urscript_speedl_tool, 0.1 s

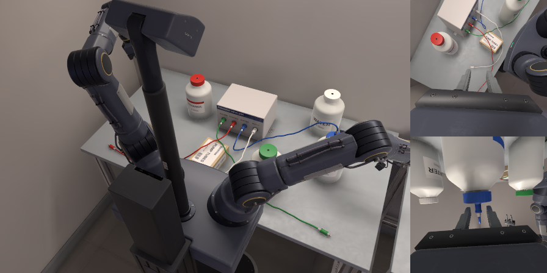R 429 942 846, -71 28 65, -67 1 -74, 36. L -255 721 1037, 32 95 -2, -5 0 -100, 36. Base. Camera 1176, -5 73 68, 100 7 0

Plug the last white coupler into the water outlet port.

speedl(in_tool([-0.050, -0.008, -0.183, 0.00, 0.00, 0.00]), a=5) # right
rq_move(171) # right
speedl(in_tool([0.000, 0.000, 0.000, 0.00, 0.00, 0.00]), a=5) # left
rq_move(172) # left
set_base([0.000, 0.000, 0.00])
